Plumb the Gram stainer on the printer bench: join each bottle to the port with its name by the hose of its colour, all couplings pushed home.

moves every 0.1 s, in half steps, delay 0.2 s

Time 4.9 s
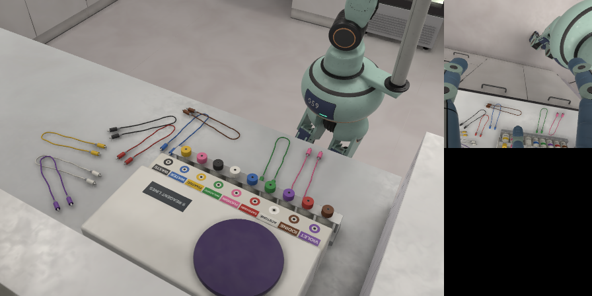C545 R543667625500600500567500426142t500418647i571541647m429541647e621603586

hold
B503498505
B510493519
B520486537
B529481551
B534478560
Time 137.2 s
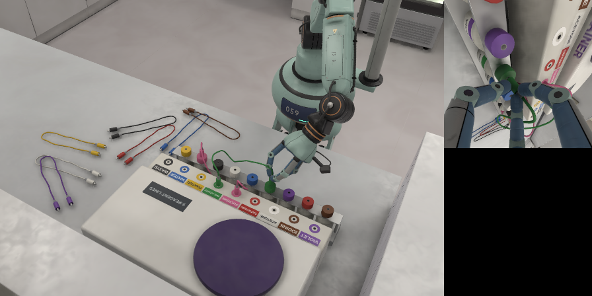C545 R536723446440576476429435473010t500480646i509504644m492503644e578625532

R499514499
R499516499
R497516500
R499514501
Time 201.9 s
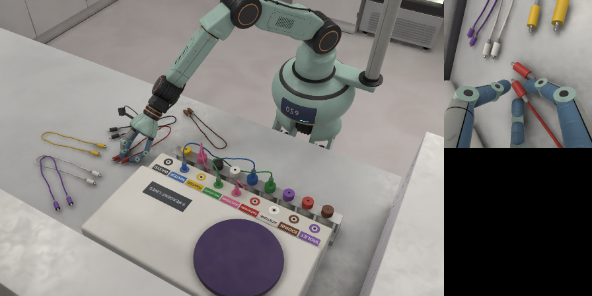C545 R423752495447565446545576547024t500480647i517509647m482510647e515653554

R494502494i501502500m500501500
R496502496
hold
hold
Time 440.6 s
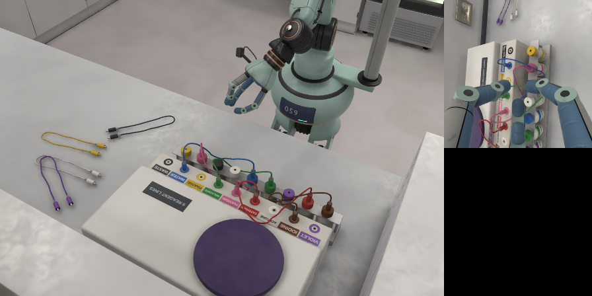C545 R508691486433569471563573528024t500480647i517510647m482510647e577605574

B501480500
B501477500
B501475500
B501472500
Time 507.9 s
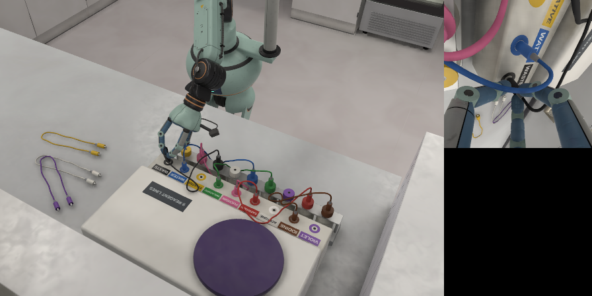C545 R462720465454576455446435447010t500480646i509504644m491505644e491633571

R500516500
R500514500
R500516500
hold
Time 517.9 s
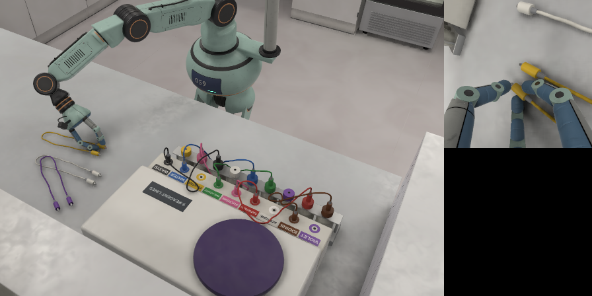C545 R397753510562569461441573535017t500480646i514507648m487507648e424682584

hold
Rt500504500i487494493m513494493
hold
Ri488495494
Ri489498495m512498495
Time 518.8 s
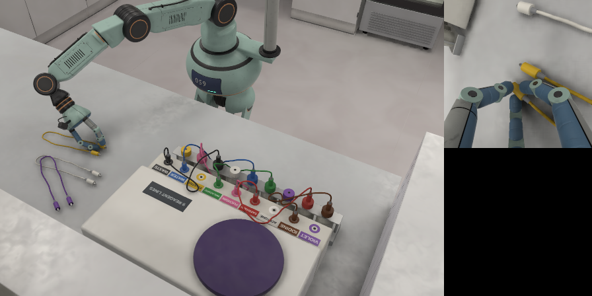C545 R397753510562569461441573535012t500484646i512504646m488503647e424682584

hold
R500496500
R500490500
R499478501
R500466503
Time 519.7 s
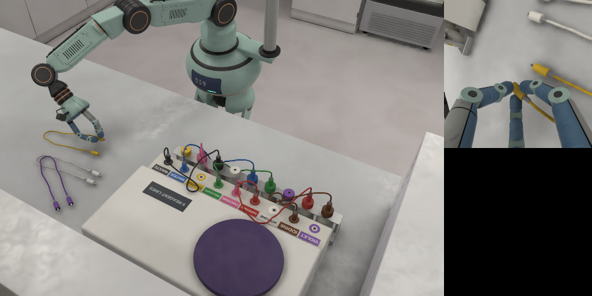C545 R398743511561570462440571536012t500484646i513504646m488503647e425675584

R529420525513498513500
R536426526514498514500
R543430528516498515500
R551434528517496514500
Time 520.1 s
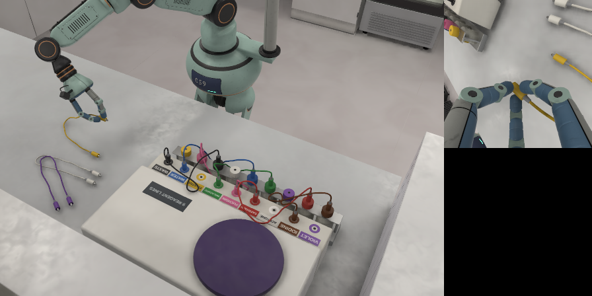C545 R403725516554578468434563540012t500484646i513504646m488503647e433654587

R558438529516494515500
R563444527514492514500
R564448529514492514500
R566450530513490515500
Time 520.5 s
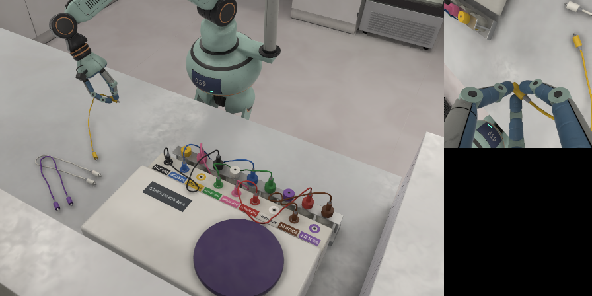C545 R414711522545586478426550545012t500484646i512504646m488503647e446635592

R568452527512490517500
R570456526509490517500
R571458527509488517500
R573458529507486518500
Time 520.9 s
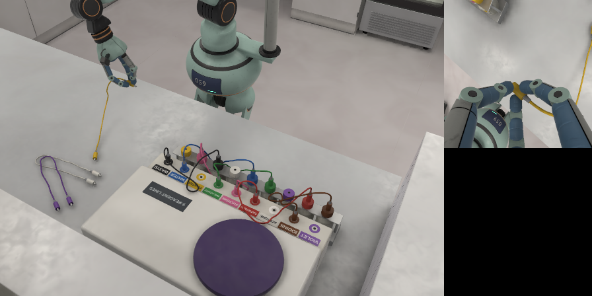C545 R429701529535593488418537543012t500484646i512504646m488503647e460621598

R577458527506484520500
R577460524503480523500
R575464520502478524500
R571468516502478524500
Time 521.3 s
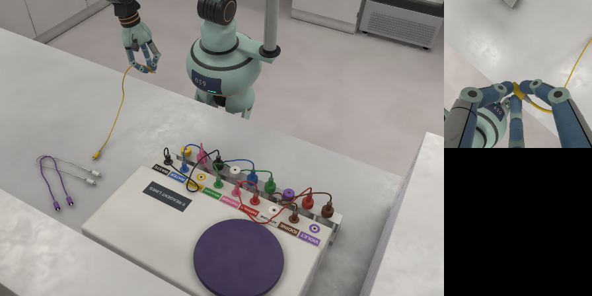C545 R445692535521598495409522535012t500484646i512504646m488503647e475611608

R569474512500478523500
R564480506499478524500
R561486501496476524500
R558492498495476523500
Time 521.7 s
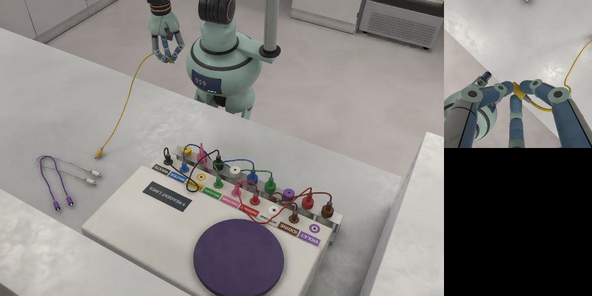C545 R460685538503600497402504519012t500484646i513504646m488503647e486605619

R555496495496476521500
R551500491496476521500
R546504487495478523500
R542506482492478523500
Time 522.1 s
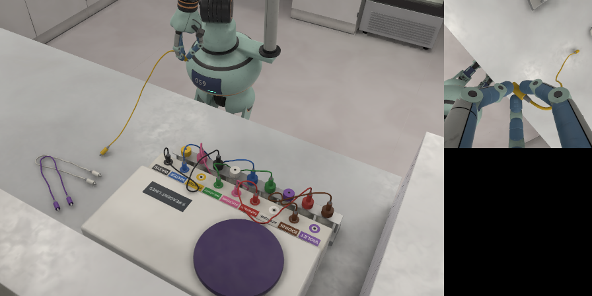C545 R472684538486599493401486501012t500484646i513504646m488504647e491604626

R539510474492476523500
R536514466492476523500
R530520451490478524500
R522522440488482524500
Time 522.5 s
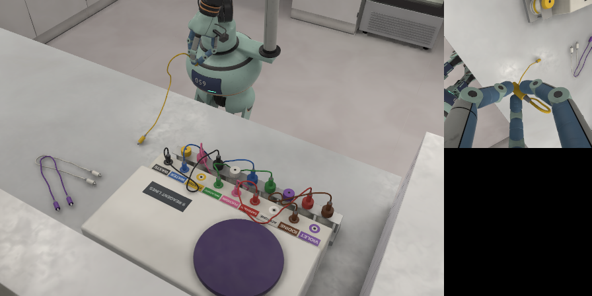C545 R481685532470594484407468485012t500484646i513504646m488504647e492603627

R509524431488484521500
R497526425489488520500
R488528421490492519500
R483530420490494516500
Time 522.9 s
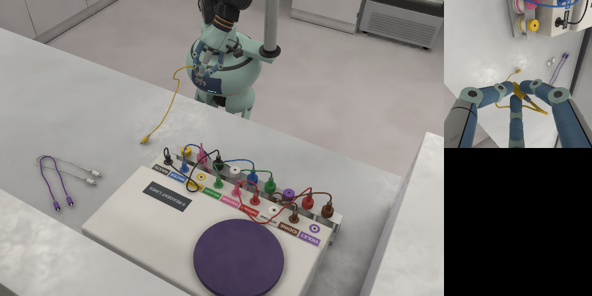C545 R484690518457586472416451476012t500484646i513504646m488504647e494605617

R480534420489496514500
R479536421489494514500
R478540423490492516500
R476544427490492516500
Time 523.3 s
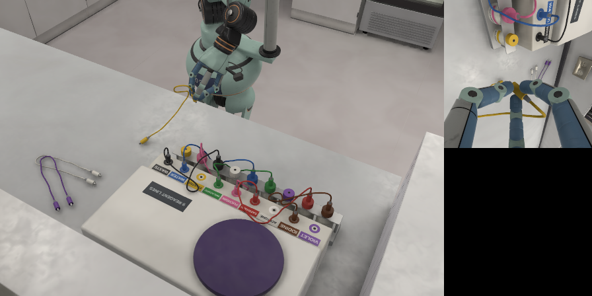C545 R481697501449578465424440476012t500484646i513504646m488503647e497611602

R478556440493488513500
R480568455497488514500
R483574472502490510500
R490570485506494506500
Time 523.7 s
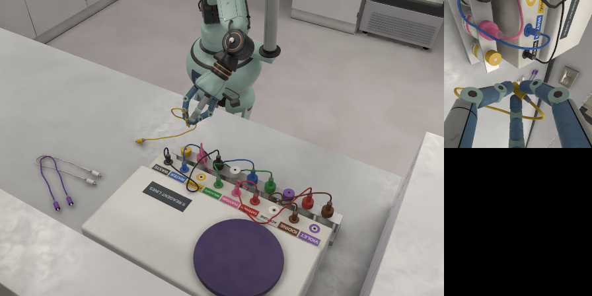C545 R476708486444571457433431474012t500484646i513504646m488503647e499618588

R496554493506498503500
R497534497504498501500
R497516500
R499506501
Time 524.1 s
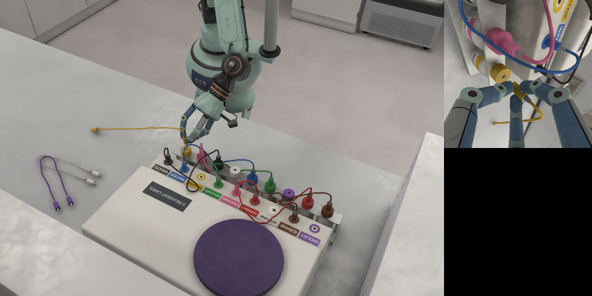C545 R475721482443570458437429469012t500484646i512504646m488503647e499626579

hold
hold
hold
hold
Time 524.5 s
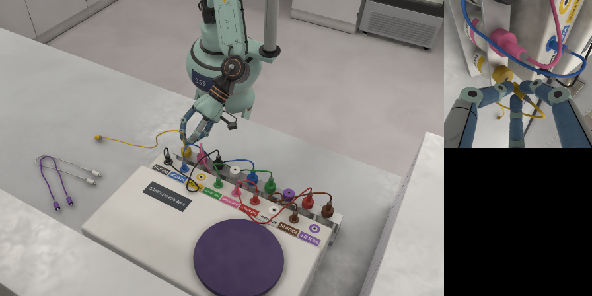C545 R475723482443570458437429468012t500484646i512504646m488503647e499627578

hold
R500500500500500503500
hold
R500500500500500500500
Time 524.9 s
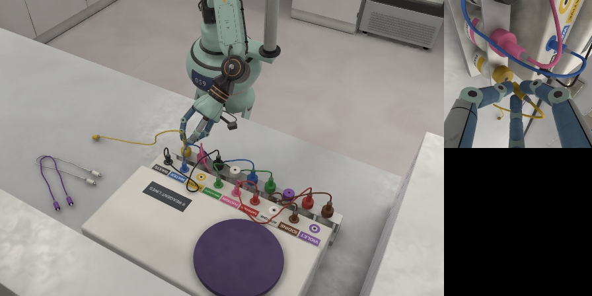C545 R474723482443570458437429468012t500484646i512504646m488503647e499627578

hold
hold
hold
hold
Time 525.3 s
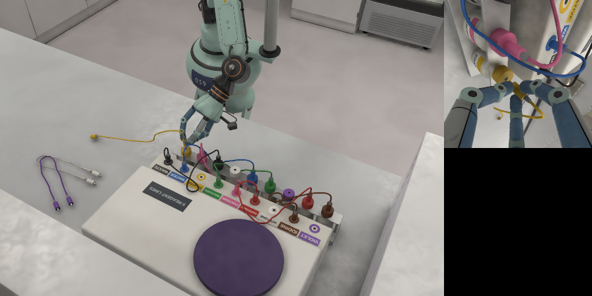C545 R474723482442570458437429468012t500484646i512504646m488503647e499627578

hold
hold
hold
hold
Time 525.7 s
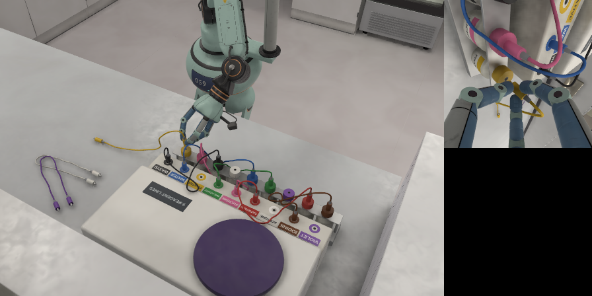C545 R474723482442570458437429468012t500484646i512504646m488503647e499627578

hold
hold
hold
hold
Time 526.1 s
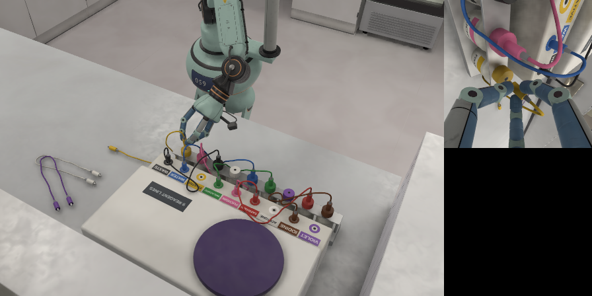C545 R474723482442570458438429468012t500484646i512504646m488503647e499627578

Rt500502500
hold
hold
hold
Rt500502500
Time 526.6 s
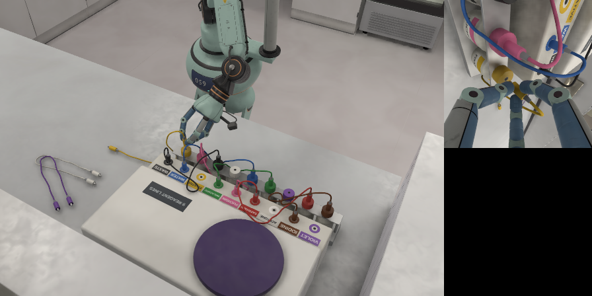C545 R474723482442570458437429468011t500485647i512504646m488504647e499627578

hold
Rt500503500
hold
hold
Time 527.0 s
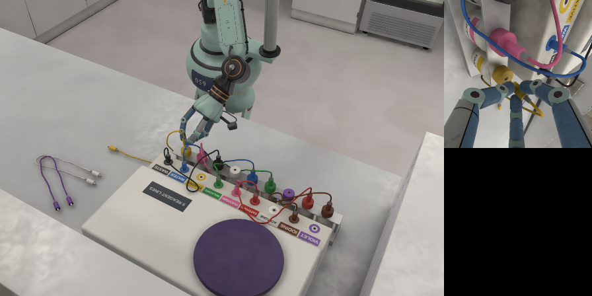C545 R474723482442570458437429468010t500486647i512504646m488504647e499627578

hold
R501502499501500504500
R503506500502500507500
R503508500500500508500
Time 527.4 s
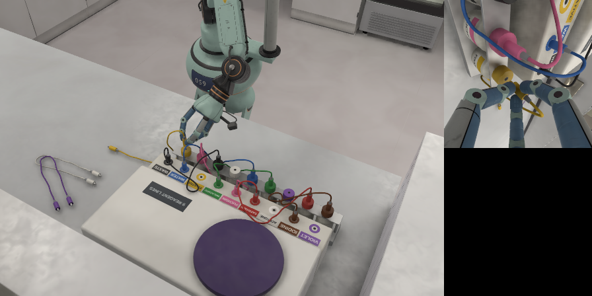C545 R474723482442570458438429468010t500487647i513504647m488504647e499627578

R503506500500500508500
hold
hold
hold
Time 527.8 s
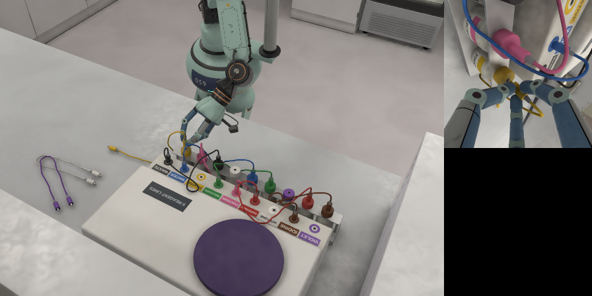C545 R475724482438567458442425468010t500487647i513504647m488504647e501629576

hold
hold
R499502501
hold
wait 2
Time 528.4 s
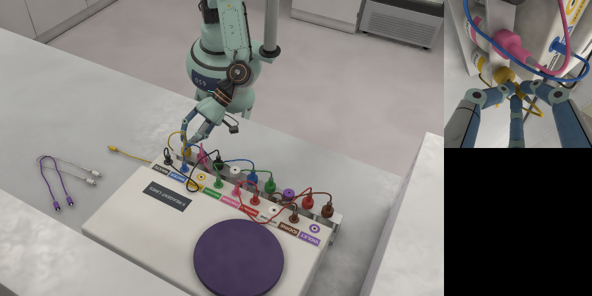C545 R475724483438566458442425468010t500487647i513504647m488504647e501629576

R503500500501500501500
hold
hold
R500502500
R500504500
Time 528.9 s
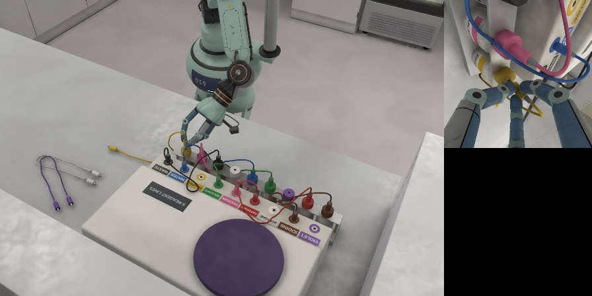C545 R475724483438566458443425467010t500487647i513504647m488504647e501629576

R500504500
R500504500
R500504500
R499504499
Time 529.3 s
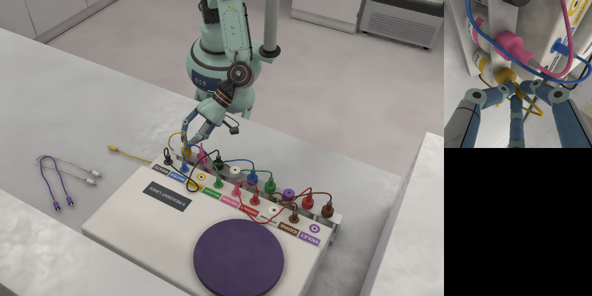C545 R475725483438566459442425467010t500488647i513504647m488504647e501629575

R499504499
R500504500
R500504500
R499506499
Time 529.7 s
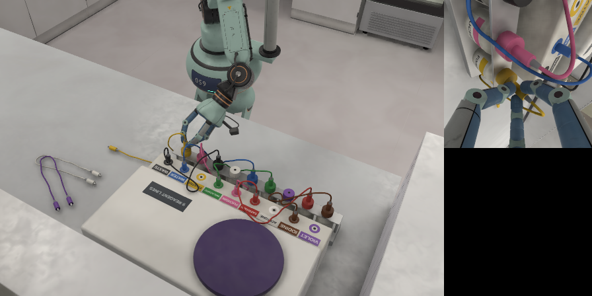C545 R475725482438566458443425467009t500488647i513505647m488505647e501630575

R499506499
R500500500
hold
hold
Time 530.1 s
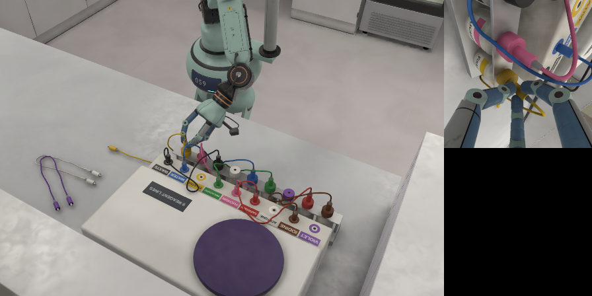C545 R475726483437566458443425467009t500488647i513506647m488505647e501630575

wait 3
Rt500494500i498500499m503500498
Rt500492499i506504500m494503499
Rt500492499
Rt500496500i506504499m494504499
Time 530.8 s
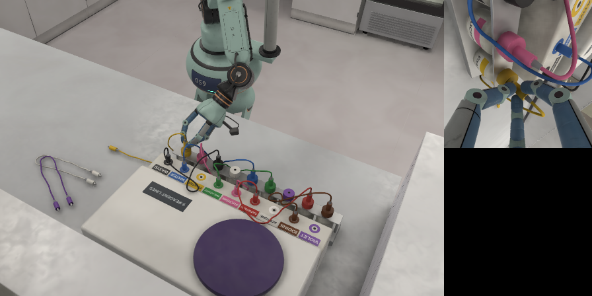C545 R475726483438566459443425467010t500487647i513505647m488505647e501630575

Rt500501501i502502500m496503501
Rt500503501i499500500m499501501
Rt500505501i498499501m501500501
Rt500502500
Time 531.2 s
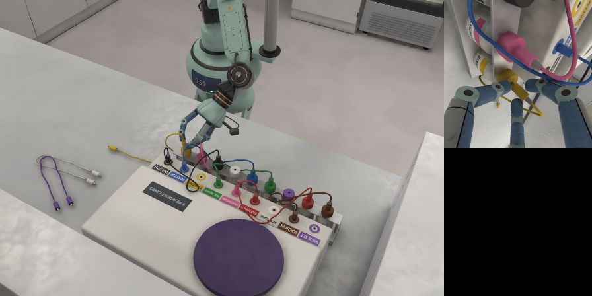C545 R475726483438566459443425467024t500481646i519509646m482509646e501630575

Rt500499500i499500500
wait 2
Rm501501500
R499500499t500497500i501501500m500501500
R494494497506500497500
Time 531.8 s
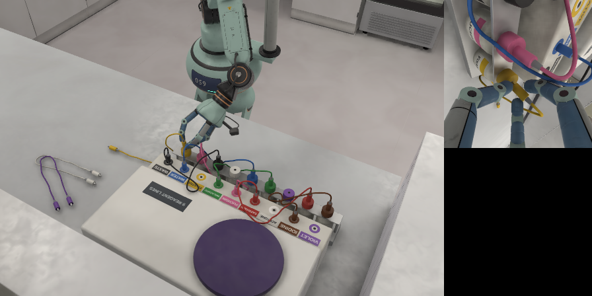C545 R475726483438566459443425467021t500483647i517509647m483509647e501630575

R493488496511500491500
R490484496514500486500
R490484496514500486500
R493490499508500491500
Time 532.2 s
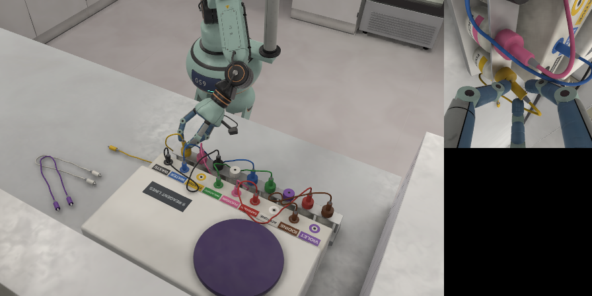C545 R474725482439570461440428464024t500480647i517510647m483510647e500629575

hold
R500500500
hold
Ri494497501m506497501
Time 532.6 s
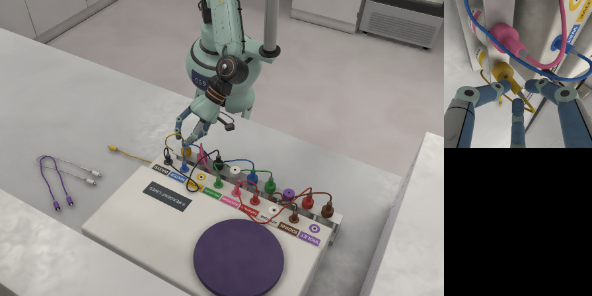C545 R473722482444576466436435460024t500480647i518510647m483510647e498628576

Ri490495497m510494496
Ri490494496m511494495
Ri489493494m512493493
Ri489494495m510494495
Ri489495494m511495494
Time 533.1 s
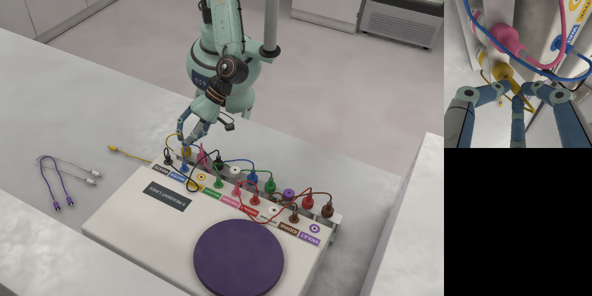C545 R473722482444576466436435460013t500480647i511506645m490505645e498628576

Rt500501499m511496494
Rt500502499m512497494
hold
hold
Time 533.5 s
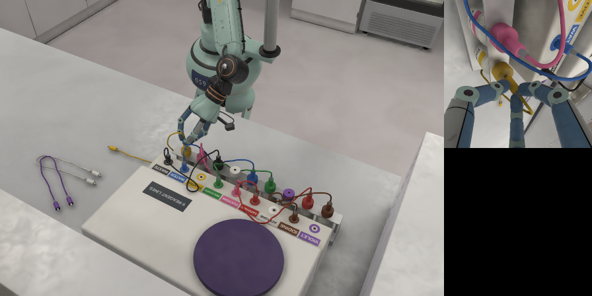C545 R473722482444576466436435460011t500479647i509503645m491502644e498628576

R501502499
R504502499
R504504499
R503508500
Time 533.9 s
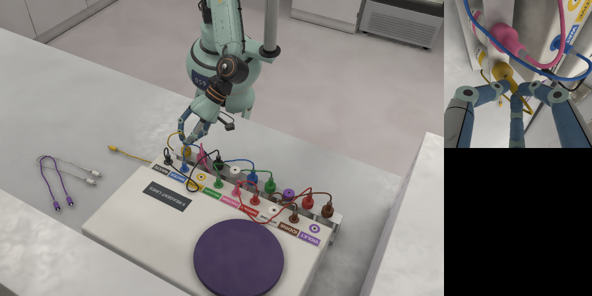C545 R473722482444576466436435460010t500479647i510503644m492502644e498628576

R503510500
R501510499
R500512500
R500514500
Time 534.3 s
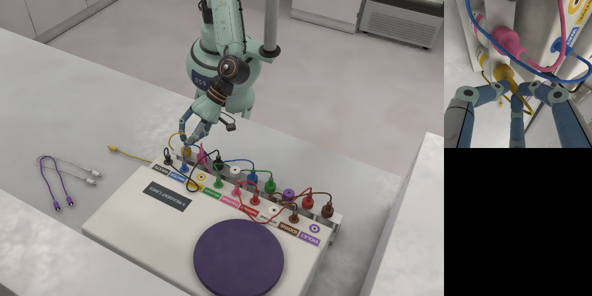C545 R474723482444576466436435460010t500480647i510503645m492503644e499629576

R500516500501500499500
R499516499m510495495
R499518499i489495494m507495496
R499518499i489494494
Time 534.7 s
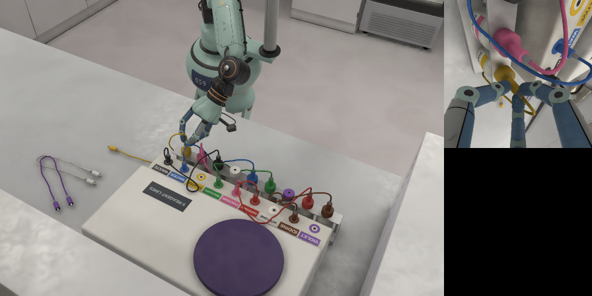C545 R474723482444576466436435460010t500481646i510505645m493505644e499629575

R500516500
R500516500
R500516500
hold
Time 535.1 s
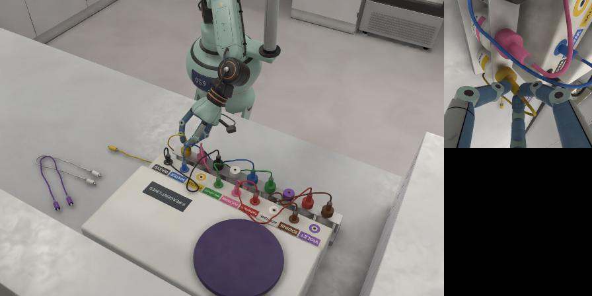C545 R474725482444576466436435460011t500481646i510506645m492505644e499629575

hold
hold
R499508499
R499502499
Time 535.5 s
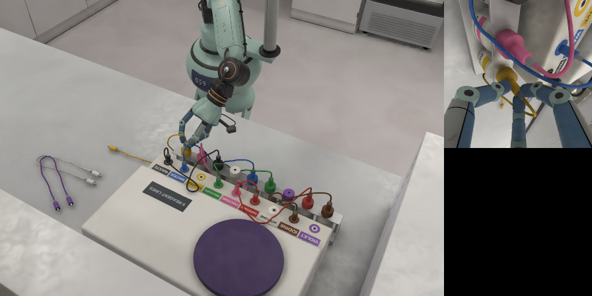C545 R474725482444576466436435460011t500481646i509507645m492506644e499629575

R500496500
R500492500
R503492500
R503492500m508498496
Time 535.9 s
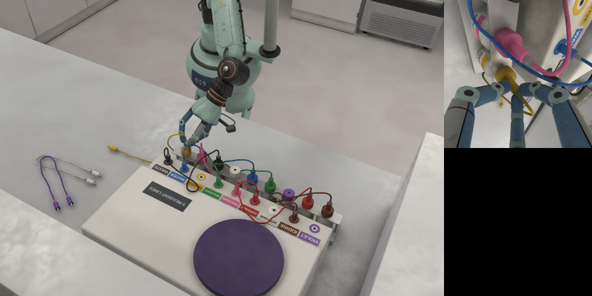C545 R474724482445576466436435459010t500481646i509503644m491503644e499629575

R503492500i491497495
hold
Rm508498497
R501496501i492497496
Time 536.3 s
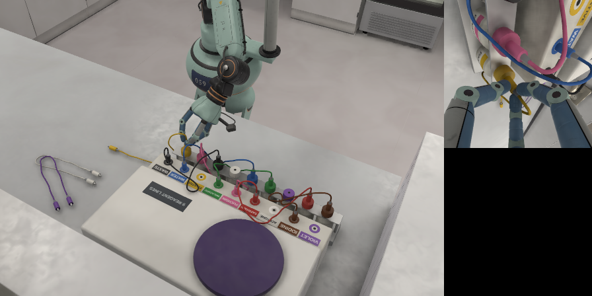C545 R474723482445576466436435459009t500480647i509501644m491501644e499629576

hold
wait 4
R503496503
hold
hold
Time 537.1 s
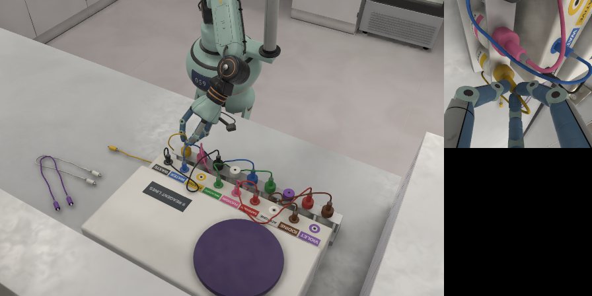C545 R474723482445576466436435459010t500480647i509501644m491500645e499629576

hold
R511488505i510511503m490510502
R520476511i512512503m488512502
R527460518i513513503m488513501
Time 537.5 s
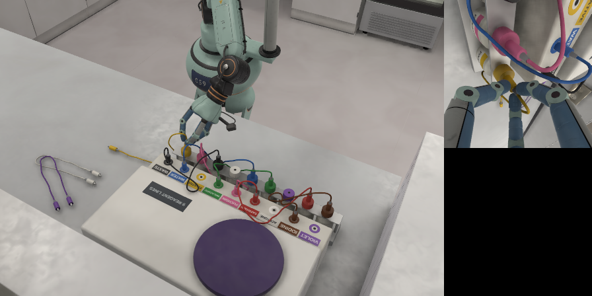C545 R474722482445576466436435459010t500480647i509501644m491501645e499628576

R530448518t500499500i505504501m496505501
R533434518i499499500m501500500
R530430518m503497500
R520450514503494503500
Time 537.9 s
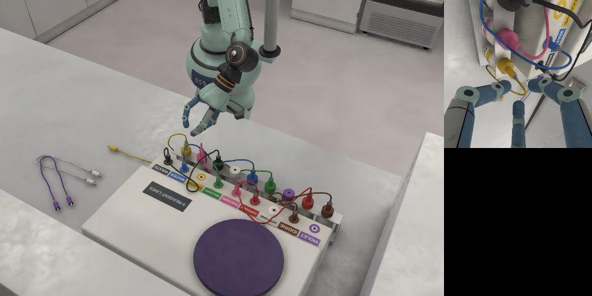C545 R480712485445576466436435460029t500480646i520513647m480513647e501624581

R507480507509488506500
R503492503516482510500
R503490503519476512500
R503488506520472514500
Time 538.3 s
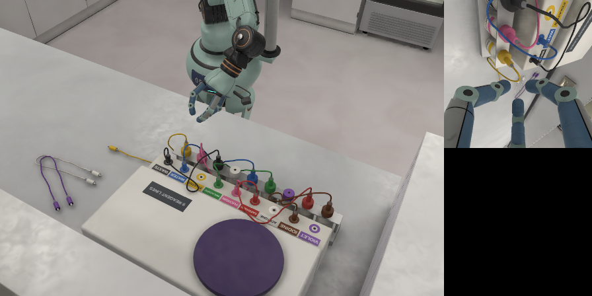C545 R484703488445576466440435453024t500480646i517510647m483510647e501620587

R500488508520472514500
R497488509520474514500
R496490507520474514500
R494490506520474514500
